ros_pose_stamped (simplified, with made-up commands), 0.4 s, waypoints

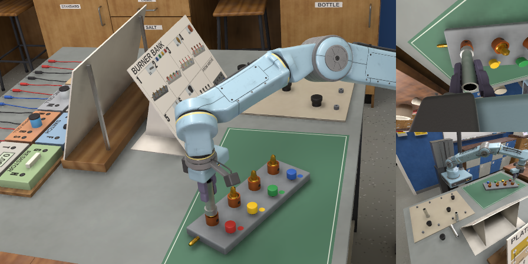R 610 421 111, 0 0 -100, -30 -95 0, 21. Base. Camera 261 1320 860, 31 -80 -52, -95 -30 -11
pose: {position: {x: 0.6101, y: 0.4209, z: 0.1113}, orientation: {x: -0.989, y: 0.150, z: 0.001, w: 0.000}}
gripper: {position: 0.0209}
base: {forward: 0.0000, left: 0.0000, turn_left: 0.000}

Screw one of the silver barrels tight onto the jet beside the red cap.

pose: {position: {x: 0.6123, y: 0.4183, z: 0.1113}, orientation: {x: -0.958, y: 0.286, z: 0.001, w: 0.001}}
gripper: {position: 0.0121}
